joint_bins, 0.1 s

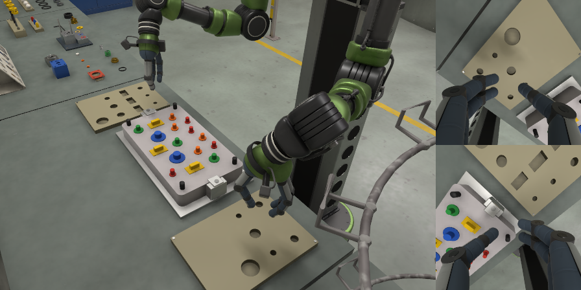R joints 10 -2 117 34 -92 127, 473 -230 131, 0 0 -100, -63 -77 0, 29, tips 0 -24 146, 12 23 146, -12 23 147. L joints 24 6 105 38 -96 116, 502 334 115, 0 0 -100, 65 -76 0, 29, tips 0 24 145, 12 -23 147, -12 -23 146. Torso joints 692. Base. Camera 849 680 668, -43 -64 -64, -83 56 0

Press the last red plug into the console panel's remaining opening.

done
